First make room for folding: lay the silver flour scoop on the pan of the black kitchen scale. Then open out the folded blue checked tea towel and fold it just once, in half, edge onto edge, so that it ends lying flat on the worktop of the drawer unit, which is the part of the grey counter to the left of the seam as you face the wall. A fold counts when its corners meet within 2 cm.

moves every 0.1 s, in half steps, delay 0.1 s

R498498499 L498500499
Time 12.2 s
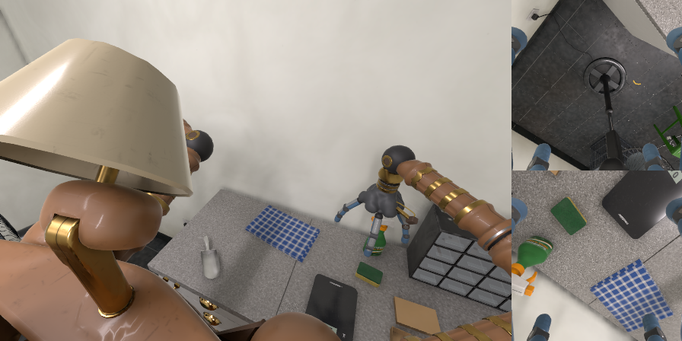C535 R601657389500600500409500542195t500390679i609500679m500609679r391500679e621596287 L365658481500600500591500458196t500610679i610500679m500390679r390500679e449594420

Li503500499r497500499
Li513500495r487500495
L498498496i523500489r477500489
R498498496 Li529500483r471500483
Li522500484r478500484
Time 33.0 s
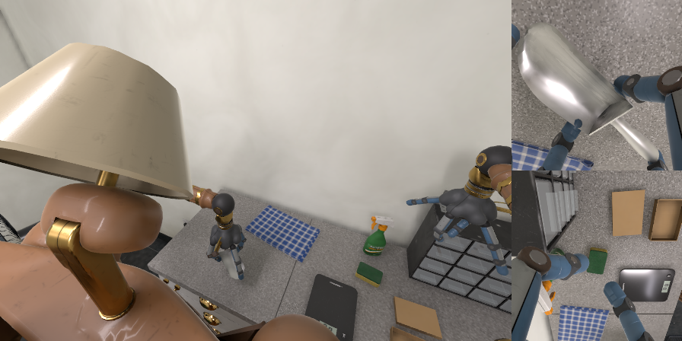C535 R656649376500600500406500466033t500473679i646500657m500526679r353500657e623601279 L473712401500600500413500451059t500541678i616500677m500462678r382500676e373634430

L564490476499536497500e578496515
L563492478499536497500e577492512
L563494478501536498500
L565494474500536500500
L566492477500536500500
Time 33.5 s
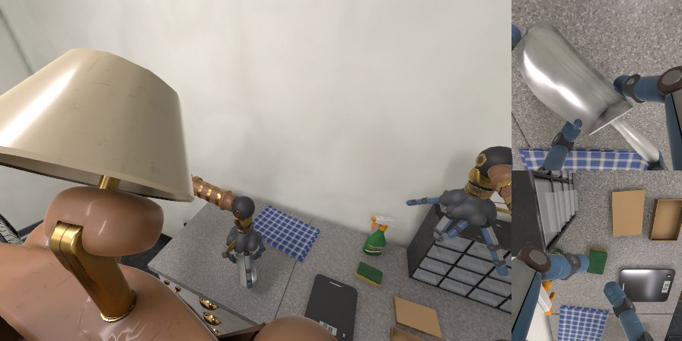C535 R656650376500600500406500466033t500473679i646500657m500526679r353500657e623602279 L491710394500600500401500484059t500540678i616500677m500462678r383500676e395632434

L564494476499536497500
L565494474499536497500e575500497
L567494475501534498500e579494494
L568496474501534498500e578496492
L568496474501536498500e581500486
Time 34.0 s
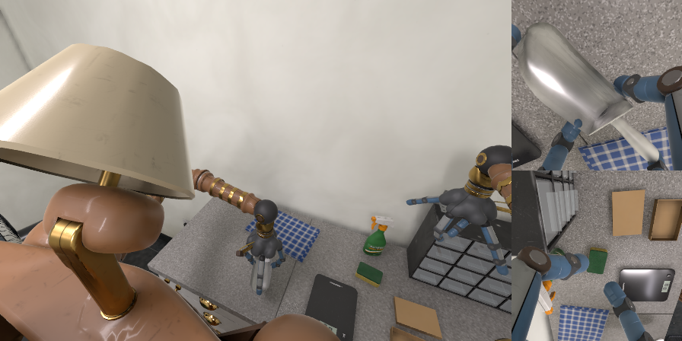C535 R656649376500600500406500466033t500473679i646500657m500526679r353500657e623601279 L510709388500600500402500518059t500540678i616500677m500462678r383500676e417631434

L570494475501536498500e580500484
L571496476499536497500e574502482
L572496474499536497500e574502479
L572496474501536498500e576502476
L573498472501536498500e579506471
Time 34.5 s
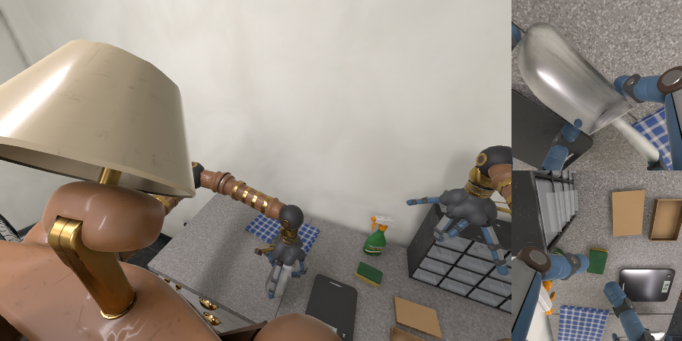C535 R656649376500600500406500466033t500473679i646500657m500526679r353500657e623601279 L531708381500600499414500551059t500540678i616500677m500462678r383500676e438631429

L576498472501536498500e578500468
L578498473501534498500
L579502471501534498500
L579504471499532497500
L576512472500532496500e572506455
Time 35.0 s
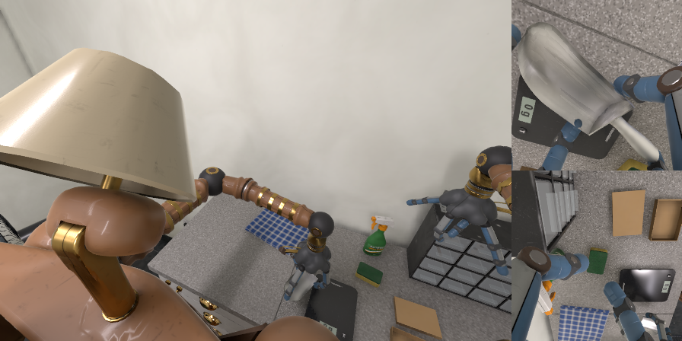C535 R656649376500600500406500466033t500473679i646500657m500526679r353500657e623602279 L553709374499600500437500577059t500540678i616500677m500462678r383500676e460631420

L575516473502530497500
L576516472502528497500
L565518474501524498500
L549512481501518498500
L531506488502512497500e531502472
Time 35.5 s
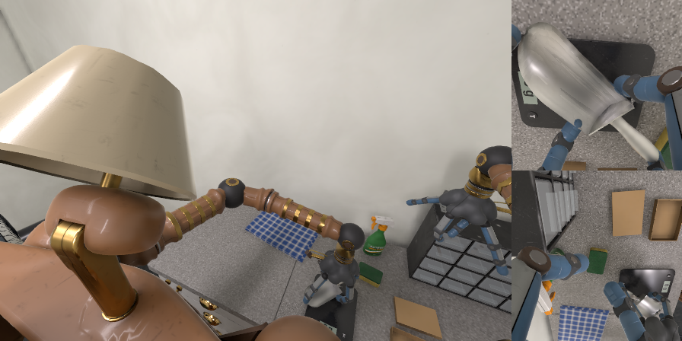C535 R656649376500600500406500466033t500473679i646500657m500526679r353500657e623601279 L574713366499600500461500592059t500540678i616500677m500462678r383500676e478634406

hold
L497498501m498515494
hold
hold
hold
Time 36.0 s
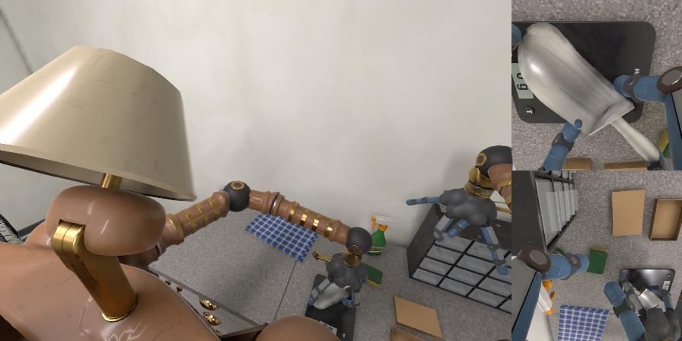C535 R656649376500600500406500466033t500473679i646500657m500526679r353500657e623601279 L578714365500600500466500594059t500540678i616500677m500462678r382500676e481634404

L498508499
L498520499
L497526498
L497526498
L496526500
